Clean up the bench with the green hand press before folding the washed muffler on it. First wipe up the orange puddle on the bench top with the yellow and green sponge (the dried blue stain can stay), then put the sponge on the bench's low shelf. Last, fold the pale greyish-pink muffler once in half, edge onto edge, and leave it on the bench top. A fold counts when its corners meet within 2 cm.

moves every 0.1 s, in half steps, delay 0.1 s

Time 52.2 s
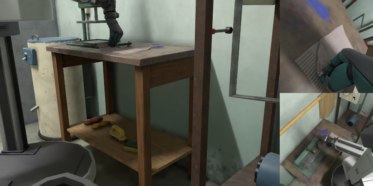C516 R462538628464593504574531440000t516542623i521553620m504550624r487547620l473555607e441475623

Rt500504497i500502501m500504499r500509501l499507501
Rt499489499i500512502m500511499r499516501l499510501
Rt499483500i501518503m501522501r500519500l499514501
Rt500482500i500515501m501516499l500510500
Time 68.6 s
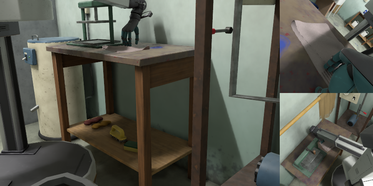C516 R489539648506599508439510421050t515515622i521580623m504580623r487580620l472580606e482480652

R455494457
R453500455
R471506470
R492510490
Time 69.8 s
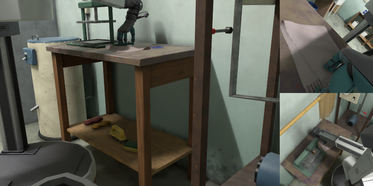C516 R484540643506599508439510421050t515515622i521580623m504580623r487580620l472580606e477480647

hold
hold
R508498498
R515498501
R517500502
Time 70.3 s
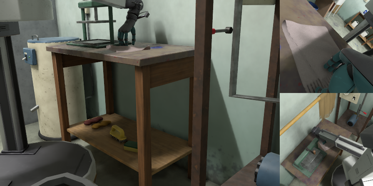C516 R485539643506599508439510421050t515515622i521580623m504580623r487580620l472580606e478480648

R516500500
R516498500
R518498500
R519500502
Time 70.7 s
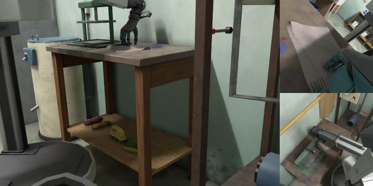C516 R489539644506599508439510421050t515515622i521580623m504580623r487580620l472580606e482480648

R516500500
R510500500
hold
hold
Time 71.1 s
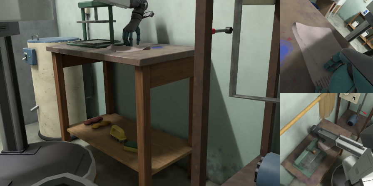C516 R491539644506599508439510421050t515515622i521580623m504580623r487580620l472580606e484480649

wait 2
R499502496
R490502490
R480500482
R474500477
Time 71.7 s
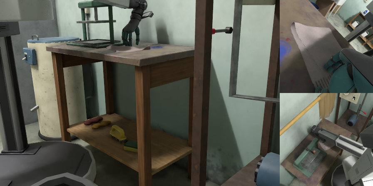C516 R490540643506599508439510421049t515515622i521580623m504579623r487580620l472580606e483480648

R474500475
R476500475m500502501
R476500475
R478502474
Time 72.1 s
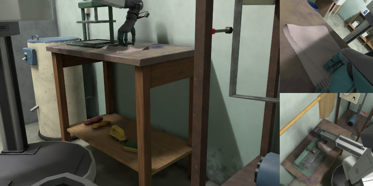C516 R483539638506599508439510421049t515515622i521580623m504579623r487580620l472580606e475480642

R479502472m500502500
R481502471m500503500
R482502473
R488500482m500503500
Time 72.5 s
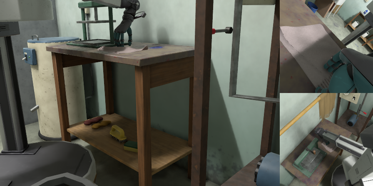C516 R479540632506599508439510421049t515515622i521580623m504579623r487580620l472580606e471480637

hold
Rm500503501
hold
hold
R502496498m500502500
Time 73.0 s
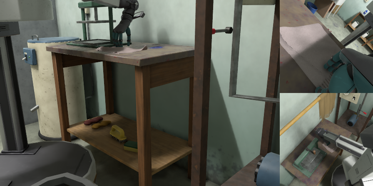C516 R478539631506599508439510421050t515515622i521580623m504581623r487580620l472580606e470480636

R499494496498500500500
R492496492491502506500m500500499
R485500489484504512500m500498500
R488506492486504511500
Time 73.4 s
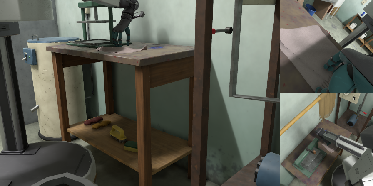C516 R476539630503600504438505421051t515515622i521580623m504582623r487580620l472580606e470480637

R497512497492504508500
R502512498
R502508498
R502506498
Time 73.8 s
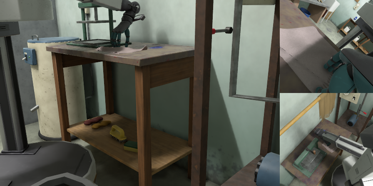C516 R475540630499600498437498423050t515515622i521580623m504580623r487580620l472580606e472483639

hold
R502506500
R502506500498500502500
hold
hold
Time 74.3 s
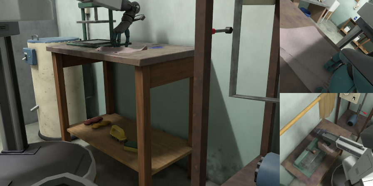C516 R475540630499600498437498423050t515515622i521580623m504580623r487580620l472580606e472483639

Ri500494500m500494500r500493500l500493501
Ri501493500m499493502r499492502l496493502
Ri501492501m499493502r498491501l497493501
Ri501493500m499492501r499490500l498491501
Ri500491499m500489499r501488499l501490500
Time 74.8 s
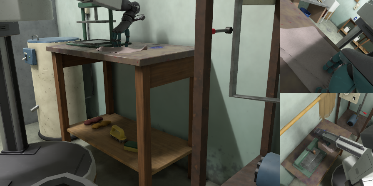C516 R475540629498600498437497423045t515515622i522573623m504576625r486573621l469573608e473484639

R502508500t501501500i499487498m500488499r502488498l501491500
Rm501488498r502489498l504490499
Ri499491498m501489498r501490497l504491499
Ri499492498m501488497l503492499
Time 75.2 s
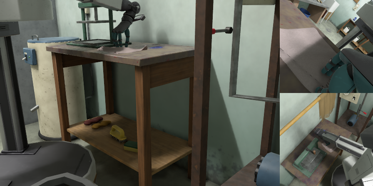C516 R475540629498600498437497423033t515515622i521560622m503566624r487558619l471561608e473484639

Rm501489497
Ri500496499m500493498r500499500
hold
hold
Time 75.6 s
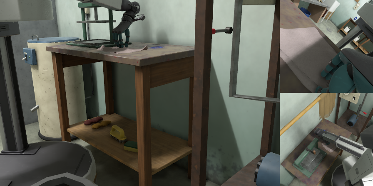C516 R475540630499600498437498423021t515516622i521552620m504552621r488552617l474553607e472483639

R502498498
R502488498500500500500
R502466498507498494500
R499450496514496489500
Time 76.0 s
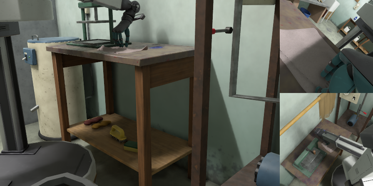C516 R475537630500600500437500422021t515515622i521552620m504552621r488552617l474553607e471480638

R499464494512498491500
R500486498
R502498500
hold
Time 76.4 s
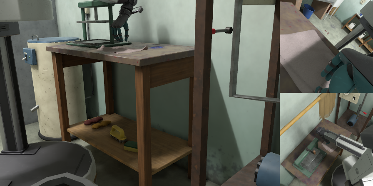C516 R475532630504600505438507422021t515515622i521552620m504552621r488552617l474553607e469474635

Rt500509500i500513503m500514502r500514502l499515501
R494500493500504500500t500506500i500520503m500518502r500519502l499517501
R489502488500506500500t500501500i500519503m500521502r500522502l499518500
R486508485t500494500i500518501m500515501l500518498
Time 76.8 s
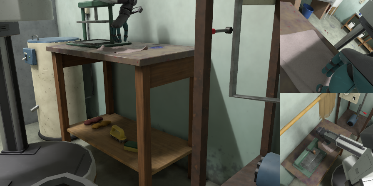C516 R474532629505600505436507423033t515521622i521569623m504569623r488570620l472570608e468474634

R487514487500502500500t500490500i500515500m500515500r500515500
R489518488t500489500i500514500m500514500r500514500l500513497
R492520490t500490499i500510499m500511499r500512500l500508498
R496520493t499494500l500507498
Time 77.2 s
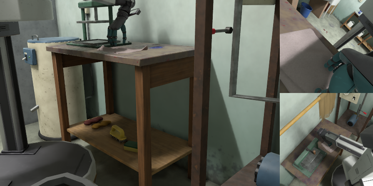C516 R471536626505600505435507424060t516510622i521585623m504585623r488585620l472585606e466476632

R500520498m500503500
R502516500t500499500
R499512496
R491506486
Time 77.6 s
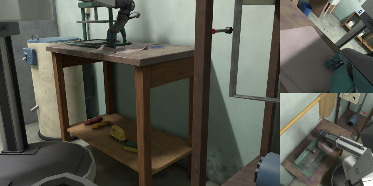C516 R471539626505600505435507424068t515506622i521589623m504589623r488589620l472590604e465480632

R482502475
R477502470
R477502470
R485504481497500503500m500503500
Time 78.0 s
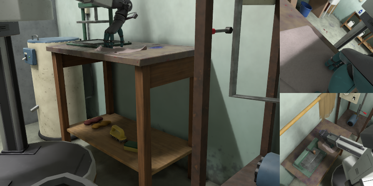C516 R466540622505600505435507424067t515506622i521589623m504587623r488589620l472590604e462480628

R496506493493500506500
R504506499492500508500m500504500
R504508501493500506500
R502506500495500503500m500504500
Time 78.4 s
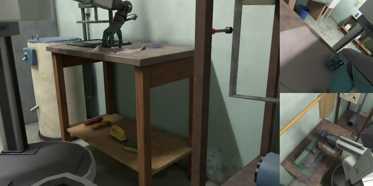C516 R465540620500600500435500424067t515507621i521589623m504588623r488589620l472590604e462482629

R502506498
hold
Rm500500501
Rt500502500i500498500m500493500r500494500l500494502
Rt500502501i500483501m500488501r500484500l498485504
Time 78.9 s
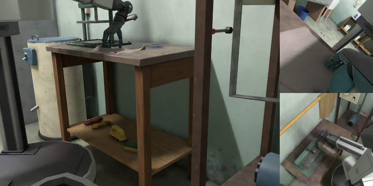C516 R465540620500600499435500424068t515506622i521588623m504590623r488588620l472589604e462482629

Ri502489501m499493503r497490502l496489503
Ri502491501m499493503r497492502l497489502
Ri501489499m499493502r499492501l499488501
Ri499488499m499491501r501489500
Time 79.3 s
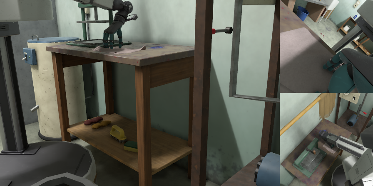C516 R465540620499600498435498424057t515507622i523574624m503583625r485575622l469573608e463483629

R502510502502500500500i499490499m500490501r502488499l501491500
Ri499493499m500489500r501488498l502492500
Ri500493499m500488500r501489498l503493500
Ri500493499m500487500l503494499
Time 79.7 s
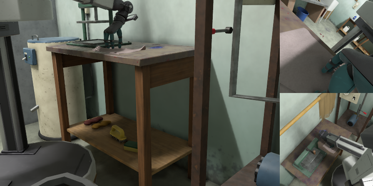C516 R465540620498600498435498424050t515508623i522563623m503581627r487561621l470562608e463483629

Ri500494499m500487499
Rm500486498
Rm500486498l501499500
Rm501487499l501498500
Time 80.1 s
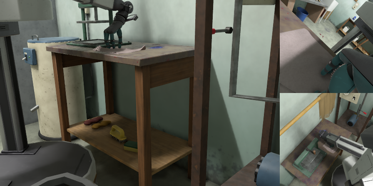C516 R465540620498600498435497424043t515508623i522556621m503575626r487556620l472558607e463483629

Rm501488499
Rm501488498l499500500
Rm501487497l499501500
Rm501488497
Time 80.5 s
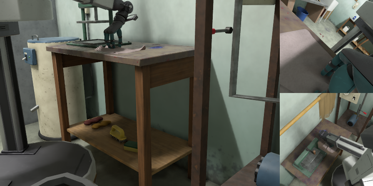C516 R465540620498600498435498424038t515508622i522556621m503566626r487556619l473556607e463483629

hold
hold
hold
Rl501499500
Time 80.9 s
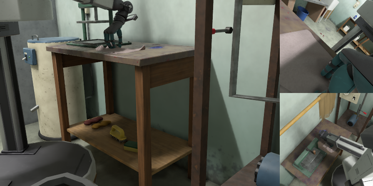C516 R465540620499600499435499424034t515508622i521555621m504559624r487556619l472557607e463483629

R502508500
Rl500501500
R502502500500500500500t500516500i499522502m500515499r500515500l500515501
R502490498502500498500t500514499i499524501m500523498r500519500l500520500
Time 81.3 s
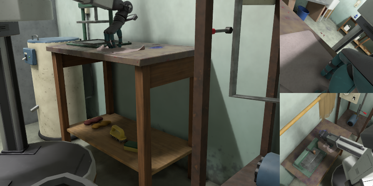C516 R465540620500600500435500424033t515509622i522556621m504557623r487556620l473557607e462482629

R500470498505498497500t501511499i498530499m500529497r500522500l498519499
R499450496509494494500t500500499i499514498m500514499l501510499
R508442488512490491500t500495500i500503500m500503501l500507499
R519446475514488489500t500494500i501495501m500496502
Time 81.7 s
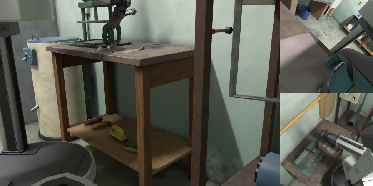C516 R465533620504600505438506422050t515520622i520585622m504584621r487580620l472578607e460476627

R523462472510490492500
hold
Rl500501500
R502502500500500500500
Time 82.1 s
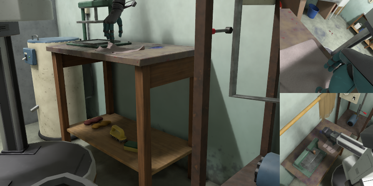C516 R468526616508599511443514419050t515515622i521580623m504580623r487581620l472581606e458467620

R502500498
Rt504502501i500504500m500501500
Rt527515500i501520497m500512501r500505500l500501500
Rt549537489i503538488m500534498r499522498l497508498
Rt549558471i505549476m500553486r497540490l493521491
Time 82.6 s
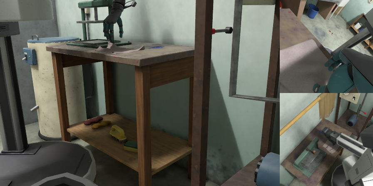C516 R468526616508599511443514419052t531522623i521592622m504587624r487583620l472583606e458467620

Rt523568458i505540473m500549480r496549478l490531482
Rt492557461m500535477l492527480
Rt483533477i501508491m500518485
Rt488512493i500503497m500509491r499508492
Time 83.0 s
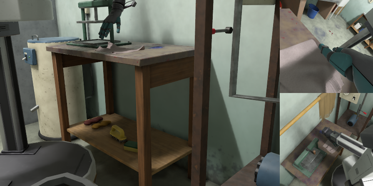C516 R468526616508599511443514419030t565596579i527639594m504644603r483634600l462615588e458467620

Rt494504499r499506494l499502497
R515504519502502500500l499502497
R533510558506504499500i500500499
R550514585510504500500t499501499i500501499
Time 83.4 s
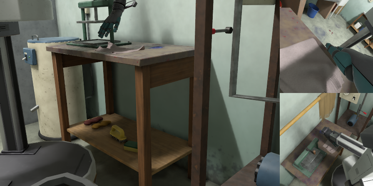C516 R470527619509599512442515420027t556603576i527640592m504650597r482641593l461619583e459468622

R554514595512504499500l500501499
R554514595512506497500t500500499
R553514593512506497500
R550518585512504497500t500500499
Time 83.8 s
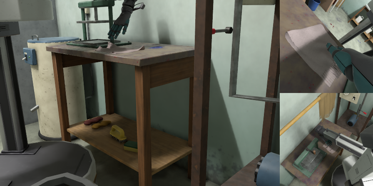C516 R481530640510598518439521423026t555604575i527641592m504650597r482641593l460620581e470470636

R543526574510504500500
R530534551508502500500
R515542523
R505536503
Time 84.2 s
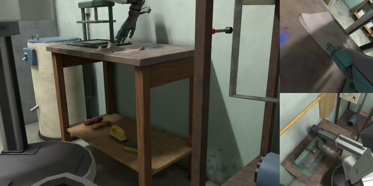C516 R489538654511597524438525426026t555604574i527641592m504650597r482641593l461620581e480476649

R502522498
R507510503
R519504510
R528502516
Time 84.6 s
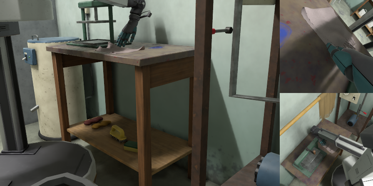C516 R490541655511596524438526426027t555604574i527641592m504650596r482641593l461620581e480479649

R531500518m501499501
R531500520
R529500518
R523500513
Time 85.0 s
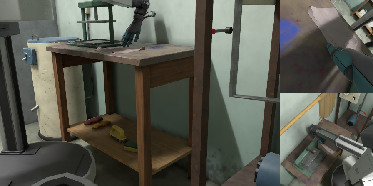C516 R496541659511597524438525426027t555604574i527641592m504650596r482641593l461620581e486479653

Rm500499502
hold
Rm500498503
hold
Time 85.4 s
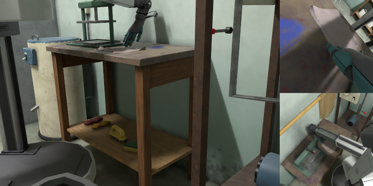C516 R498541660511597524438525426027t555604574i527641592m504650596r482641593l461620581e489479655

R496494493
R486486483
R469484464m500499500
R451492445m500501499
R456500448
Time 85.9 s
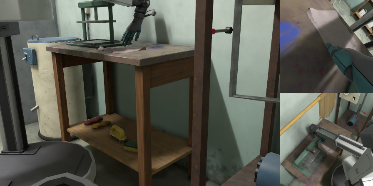C516 R494539655511596524438526426026t555604574i527641592m504649598r482641593l461620581e482477648

R477504472
R496506493
hold
hold
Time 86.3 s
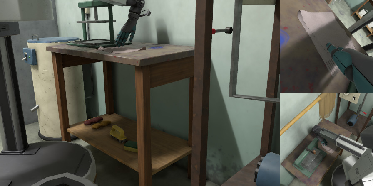C516 R489539650511596524438526426026t555604574i527641592m504650597r482641593l461620581e479477645

hold
Ri500499501
Rm500499502
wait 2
Rm500499501
Rm500499501
Rm500499501
Rm500499501
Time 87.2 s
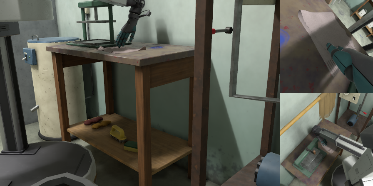C516 R489539650511596524438526426025t555604574i527640593m504647600r482641593l461620581e479478645

Rm500499501
Rm500499501
Rm500499501
Rm500499501
Rm500499501
Rm500499501
R504500501m500499501
R511500504m500499501
R515500505
R517500504m500499501
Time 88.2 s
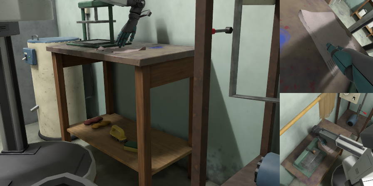C516 R490540651511596524438526426024t555604574i527640593m504645602r482641593l461620581e481478646

R517500504
R515500505
R511498502
R506498501
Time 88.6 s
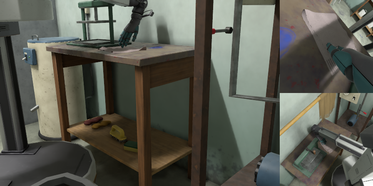C516 R493540652511596524438525426024t555604574i527640593m504645602r482641593l461620581e484478647

Rm500499501
Rm500499501
R502500498
R502488498m500491508
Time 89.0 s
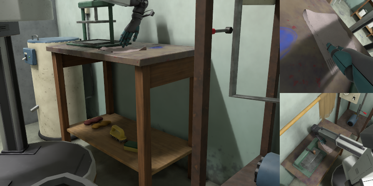C516 R493539652511596524438526426023t555604574i527640593m504645603r482641593l461620581e484478647

R502468498
R484464491502500502500m500492506
R456478479506498507500m500496503
R436490469509496512500m500498501
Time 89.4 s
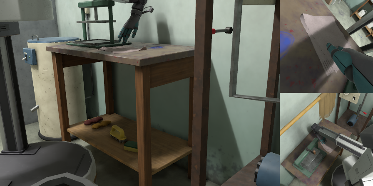C516 R491534651510596525438526426019t555604574i527640593m504635610r482641593l461620581e483473646

R429494467511496514500
R429496469511496512500
R431498468509496512500
R436502469507496511500
